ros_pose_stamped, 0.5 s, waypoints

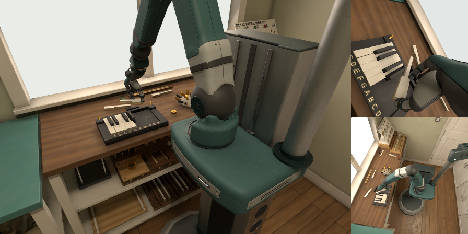R 111 -438 152, -19 19 -96, 32 -92 -24, 31, tips 16 15 124, 15 77 125, 7 44 63. Base. Camera 378 355 574, -42 -73 -54, -86 50 0
pose: {position: {x: 0.1110, y: -0.4380, z: 0.1522}, orientation: {x: -0.976, y: -0.172, z: 0.077, w: 0.110}}
gripper: {position: 0.0311}
thumb: {thumb_x: 0.0158, thumb_y: 0.0148, thumb_z: 0.1244}
index: {index_x: 0.0153, index_y: 0.0774, index_z: 0.1252}
middle: {middle_x: 0.0066, middle_y: 0.0444, middle_z: 0.0629}
base: {forward: 0.0000, left: 0.0000, turn_left: 0.000}

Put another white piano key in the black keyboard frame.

pose: {position: {x: 0.1154, y: -0.4253, z: 0.1379}, orientation: {x: -0.998, y: 0.027, z: -0.049, w: 0.023}}
gripper: {position: 0.0164}
thumb: {thumb_x: 0.0163, thumb_y: 0.0269, thumb_z: 0.1234}
index: {index_x: 0.0164, index_y: 0.0655, index_z: 0.1237}
middle: {middle_x: 0.0066, middle_y: 0.0445, middle_z: 0.0629}
base: {forward: 0.0001, left: 0.0000, turn_left: 0.000}
